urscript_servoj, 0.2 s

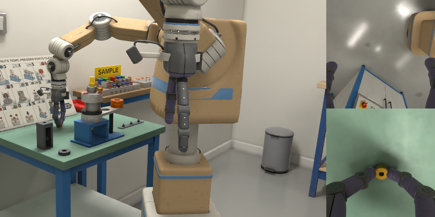R joints 100 26 -127 75 -60 16 -116, 461 -296 23, -1 1 -100, -22 -97 0, 13, tips 0 -14 146, 0 16 146. L joints 134 22 70 99 84 39 -130, 146 616 285, 0 0 -100, 0 -100 0, 126, tips 0 75 146, 0 -74 147. Torso joints 519. Base. Camera 257 1225 473, -14 -96 -24, -99 13 5
servoj([1.7386, 0.4495, -2.2080, 1.3142, -1.0426, 0.2780, -2.0207]) # right
rq_move(228) # right
set_thumb([0.000, -0.014, 0.146]) # right
set_index([0.000, 0.016, 0.146]) # right
servoj([2.3400, 0.3820, 1.2241, 1.7250, 1.4588, 0.6787, -2.2707]) # left
rq_move(0) # left
set_thumb([0.000, 0.075, 0.146]) # left
set_index([0.000, -0.074, 0.147]) # left
set_torso([0.519])
set_base([0.000, 0.000, 0.0000])

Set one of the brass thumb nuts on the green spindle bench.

servoj([1.7206, 0.4471, -2.2102, 1.3089, -1.0264, 0.2618, -2.0199]) # right
rq_move(255) # right
set_thumb([0.000, -0.004, 0.142]) # right
set_index([0.000, 0.002, 0.141]) # right
servoj([2.3395, 0.3814, 1.2236, 1.7261, 1.4587, 0.6782, -2.2715]) # left
set_base([0.000, 0.000, -0.0004])
